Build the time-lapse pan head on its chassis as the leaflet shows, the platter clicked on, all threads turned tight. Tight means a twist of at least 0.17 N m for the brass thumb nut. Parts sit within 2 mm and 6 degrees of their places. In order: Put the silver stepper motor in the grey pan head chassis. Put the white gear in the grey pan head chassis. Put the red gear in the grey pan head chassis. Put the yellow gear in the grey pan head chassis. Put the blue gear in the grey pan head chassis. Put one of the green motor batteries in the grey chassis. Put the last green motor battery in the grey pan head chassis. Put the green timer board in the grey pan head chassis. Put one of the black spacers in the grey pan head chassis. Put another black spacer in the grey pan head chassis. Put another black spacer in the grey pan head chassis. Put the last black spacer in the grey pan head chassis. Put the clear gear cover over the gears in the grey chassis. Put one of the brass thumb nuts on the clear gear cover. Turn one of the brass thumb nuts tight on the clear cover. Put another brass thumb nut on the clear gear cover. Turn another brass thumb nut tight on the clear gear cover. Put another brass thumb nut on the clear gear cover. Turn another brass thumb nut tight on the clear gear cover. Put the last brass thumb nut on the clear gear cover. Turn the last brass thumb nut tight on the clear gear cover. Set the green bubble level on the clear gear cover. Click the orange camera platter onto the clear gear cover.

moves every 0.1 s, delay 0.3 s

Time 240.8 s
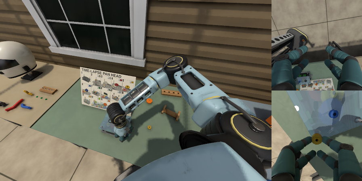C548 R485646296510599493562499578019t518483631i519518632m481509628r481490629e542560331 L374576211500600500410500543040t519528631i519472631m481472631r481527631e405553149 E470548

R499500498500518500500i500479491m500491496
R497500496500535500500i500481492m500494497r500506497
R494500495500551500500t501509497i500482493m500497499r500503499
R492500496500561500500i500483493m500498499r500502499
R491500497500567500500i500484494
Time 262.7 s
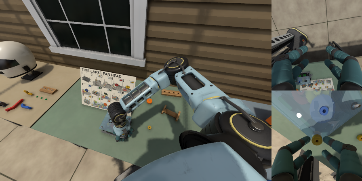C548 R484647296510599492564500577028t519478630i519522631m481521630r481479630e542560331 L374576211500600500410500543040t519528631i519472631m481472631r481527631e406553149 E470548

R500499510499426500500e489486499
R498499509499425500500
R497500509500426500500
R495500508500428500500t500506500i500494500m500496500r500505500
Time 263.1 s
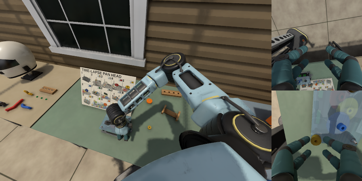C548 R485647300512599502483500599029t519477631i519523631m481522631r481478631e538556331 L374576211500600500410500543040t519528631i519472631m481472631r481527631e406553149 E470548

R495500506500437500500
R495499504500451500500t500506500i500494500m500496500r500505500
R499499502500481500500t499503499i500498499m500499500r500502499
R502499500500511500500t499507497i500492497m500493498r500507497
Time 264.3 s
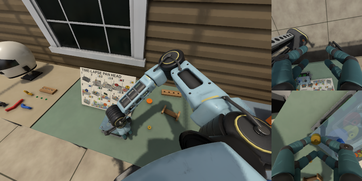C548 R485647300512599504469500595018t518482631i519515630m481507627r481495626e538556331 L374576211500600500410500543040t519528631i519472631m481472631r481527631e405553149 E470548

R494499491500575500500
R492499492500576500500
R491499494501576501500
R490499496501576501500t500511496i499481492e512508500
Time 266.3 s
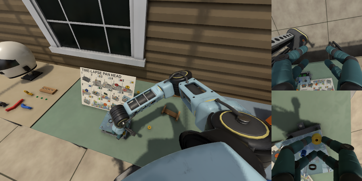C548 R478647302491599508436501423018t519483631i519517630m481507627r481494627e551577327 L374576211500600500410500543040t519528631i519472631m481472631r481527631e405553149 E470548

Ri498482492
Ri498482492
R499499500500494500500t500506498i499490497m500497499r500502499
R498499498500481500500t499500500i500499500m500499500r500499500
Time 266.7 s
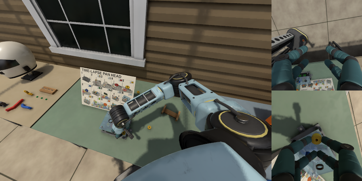C548 R478647302492599509429500430018t519483631i519517630m481507627r481494627e551577327 L374576211500600500410500543040t519528631i519472631m481472631r481527631e405553149 E470548

R497499496500464500500t500498500i500502500m500502500r500498500
R497499494500446500500t500496500i500504500m500504500r500496500e498486505
R498499491499434500500m500504500e497483506
R500500489499429500500e496482506
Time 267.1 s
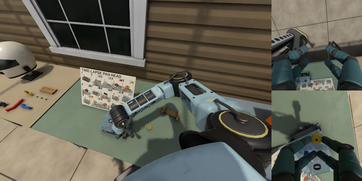C548 R477647301490599507449500414022t519480631i519519631m481508627r481493627e551576327 L374576211500600500410500543040t519528631i519472631m481472631r481527631e405553149 E470548

R503499489499427500500i500501499m500502500
R505499490499426500500i500501500m500505502r500494502
R506499491499426500500t499500500m500508503r500491503
R508500492499426500500m500508503r500491503e492487503
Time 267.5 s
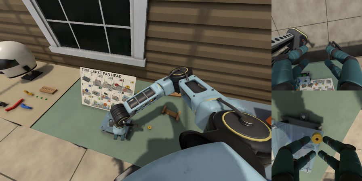C548 R477647298488599498518500402027t520478631i519521631m481511627r481490627e550570329 L374576211500600500410500543040t519528631i519472631m481472631r481527631e406553149 E470548

R509500494499425501500m500506502r500493502e492486503
R511499495499425501500m500504501r500495501e489486502
R511499498500425500500t500499500m500503501r500497501
R512499500500426500500r500498501
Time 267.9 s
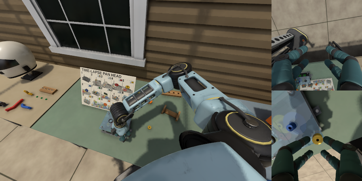C548 R479647295494599490586500449028t519478631i519522631m481519630r481481630e548566330 L374576211500600500410500543040t519528631i519472631m481472631r481527631e405553149 E470548

R511500503500426500500
R511500504499426500500m500501500
R509499506499426500500m500501500r500499500
R508499507499425500500e487487500
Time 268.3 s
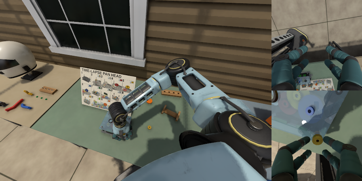C548 R483647295505599490590500543029t519477631i519522631m481521631r481478631e544562331 L374576211500600500410500543040t519528631i519472631m481472631r481527631e405553149 E470548

R506499509500425500500e487485500
R504499510500426500500
R502500510500426500500
R500500510500426499500
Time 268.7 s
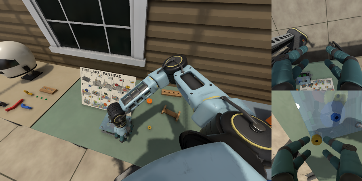C548 R485647298511599497526500597029t519477631i519522631m481522631r481478631e540558331 L374576211500600500410500543040t519528631i519472631m481472631r481527631e406553149 E470548

R497500510500426500500
R495499508500426500500
R494499507500431500500t500504500i500496500m500495500r500504500e491485498
R495499505500442499500
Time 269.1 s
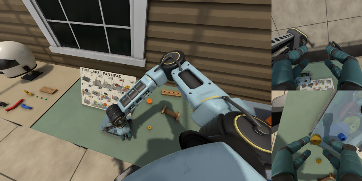C548 R485647301511599506453500588029t519477631i519522631m481522631r481477631e537555331 L374576211500600500410500543040t519528631i519472631m481472631r481527631e406553149 E470548

R497500503500465499500t500502500i500496500r500504500
R500499500500495500500t500499500i500496500m500495500r500504500
R504500498500524500500i500496500r500504500
R507500496500547500500t500503499i500498499m500497499r500503499
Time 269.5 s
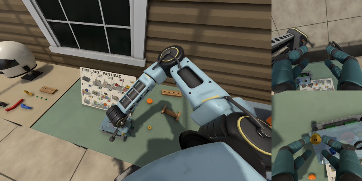C548 R483647303505599512407500536024t519478631i519518631m481518631r481481631e535550330 L374576211500600500410500543040t519528631i519472631m481472631r481527631e405553149 E470548

R508500494500561500500t500510497i500490496m500490496r500510496
R507499492501567501500t500515495i500482492m500482492r500518492
R506500491501569500500t500517493i500478489m500479489r500521489
R504499490501569500500t500516494m500485492r500515493
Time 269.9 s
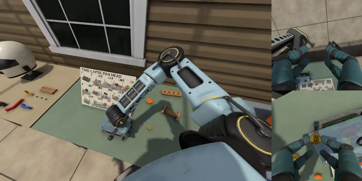C548 R484647302510599508438500578019t519480630i519515630m481511629r481488629e536553330 L374576211500600500410500543040t519528631i519472631m481472631r481527631e405553149 E470548

R501499490500569500500t500517494i500477489m500487493r500513493
R499499490500569501500r500513494e508509500
R497499490500569501500
R495499491501569501500
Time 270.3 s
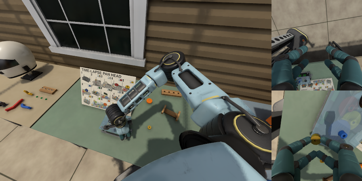C548 R485647299513599499513500599017t518482630i519515630m481505627r481494626e539557331 L374576211500600500410500543040t519528631i519472631m481472631r481527631e405553149 E470548

R493499492501569500500
R492499494500569500500
R491499496500569501500
R490499497501569501500
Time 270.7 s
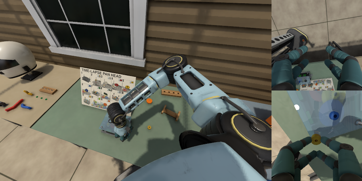C548 R484647296509599492574499567017t518483630i519516630m481505627r481494627e542561331 L374576211500600500410500543040t519528631i519472631m481472631r481527631e405553149 E470548

R490499499501569501500e509508499
R490499501501569501500t500514495
R491499503500563501500
R493499504500554501500
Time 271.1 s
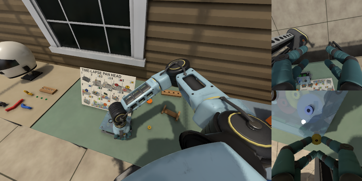C548 R481647295500599488600499493017t518483630i519516631m481505627r481494627e546564331 L374576211500600500410500543040t519528631i519472631m481472631r481527631e405553149 E470548

R494499503500538501500
R497499502501522501500
R498499501
hold
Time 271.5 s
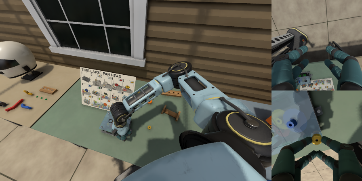C548 R478647296492599490575499434017t518483630i519517631m481505627r481494627e548567330 L374576211500600500410500543040t519528631i519472631m481472631r481527631e405553149 E470548

hold
hold
R498499502500511500500i499472485m500486492r500514492
R497499503500524500500t501515494i499471485m500485492r500515492
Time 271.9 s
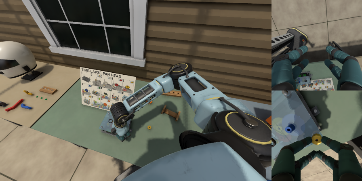C548 R478647296491599492569500428017t518483630i519517631m481505627r481494627e549568330 L374576211500600500410500543040t519528631i519472631m481472631r481527631e405553149 E470548

R496499505501541500500i499471485m500484491r500515491e502505499
R496499507501553501500i499472485e503507498
R497499509501561501500i499471485e503509497
R499499510501564501500
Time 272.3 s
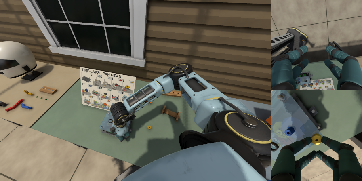C548 R477647297490599494544499410017t519483630i519517631m481505627r481494627e549569330 L374576211500600500410500543040t519528631i519472631m481472631r481527631e405553149 E470548

R500499510501565500500
R502499510501564500500
R503499508501557500500
R503499506501546500500e499509497
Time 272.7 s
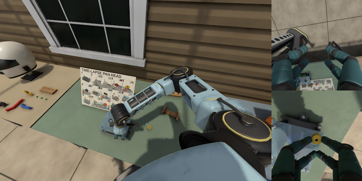C548 R477647300488599502481500402017t519483630i519516631m481505627r481494627e551573329 L374576211500600500410500543040t519528631i519472631m481472631r481527631e405553149 E470548

R503499504501529500500
hold
hold
hold
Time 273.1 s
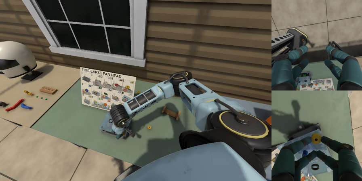C548 R477647302491599508432500427017t518483630i519516630m481505627r481494627e551576327 L374576211500600500410500543040t519528631i519472631m481472631r481527631e405553149 E470548

hold
R503499498500500500500
hold
hold
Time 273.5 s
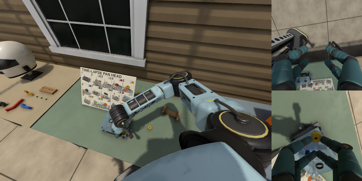C548 R478647303491599509428500431016t519483630i519515630m481505627r481494627e551576327 L374576211500600500410500543040t519528631i519472631m481472631r481527631e406553148 E470548

hold
R502500497500486500500t500508497i500486494m500492496r500508496
R501501495500472500500t500499500i500499500m500501500r500501500
R500501493500454500500t500498500i500502500m500502500r500498500
R500501491500441499500t500496500i500503500m500504500r500496500e497486505
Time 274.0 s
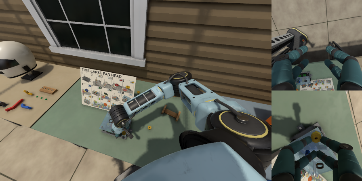C548 R478647302491599509428500431016t519483630i519515630m481505627r481494627e551576327 L374576211500600500410500543040t519528631i519472631m481472631r481527631e406553148 E470548

R500500490500433500500t500496500i500503499m500503500r500496500e496484505
R500499490499430500500t500497500e494483505
R502499490499429500500t500501500r500498500e494483505
R504500490499429500500t500501500m500501500
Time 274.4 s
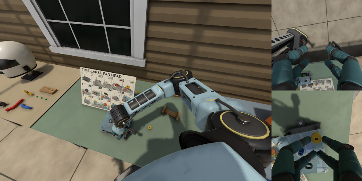C548 R477647300488599504472501404023t519480631i519519631m481508627r481492627e551573329 L374576211500600500410500543040t519528631i519472631m481472631r481527631e406553149 E470548

R507500491500429500500
R508499493500431500500t500504501i500497501m500504504r500496504
R508499495499440500500i500502501
R507499497499454500500t500504500
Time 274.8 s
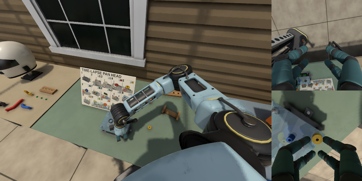C548 R477647296490599493560500420026t519479631i519521630m481510627r481489627e549568330 L374576211500600500410500543040t519528631i519472631m481472631r481527631e405553149 E470548

R503500498499482500500i500497499m500501500r500499500
R500499500500510500500t500508497i500486496m500489496r500511496
R496500503501538500500t500514494i500476491m500479490r500521490e503502500
R495499505501556500500t500518491i500470486m500474485r500526486
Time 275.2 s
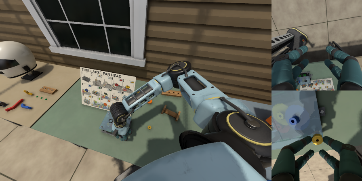C548 R479647295496599489593500463023t519483631i519522631m481514631r481485631e547565330 L374576211500600500410500543040t519528631i519472631m481472631r481527631e405553149 E470548

R494499506501566501500m500481488r500519489
R495499508501570501500t500518492m500481489
R497499509501571501500
R501500510500571500500e506514496
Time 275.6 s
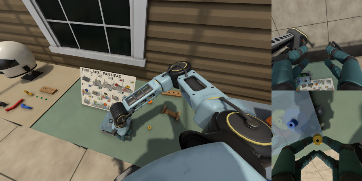C548 R478647296491599493562500422018t518485630i519519631m481505627r481494627e548567330 L374576211500600500410500543040t519528631i519472631m481472631r481527631e405553149 E470548

R504499511500571500500e505513496
R505499510501570500500t501515494i500476489m500485492r500515492e502513496
R508500507501561500500i499476489m500484491r500516491e501512496
R509500504501549500500i499478490m500485491r500515492
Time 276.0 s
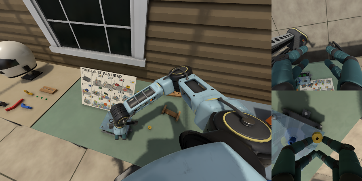C548 R476647299488599501496500400016t517485630i519517630m481505628r481494627e551572329 L374576211500600500410500543040t519528631i519472631m481472631r481527631e406553149 E470548

R510500500500531500500t502511495i500482492m500487493r500512494
R509499497t502507497i500488495m500491496r500509496
Rt502504498i500492497m500495498r500505498
Rt502502499i500496498m500498499r500502499
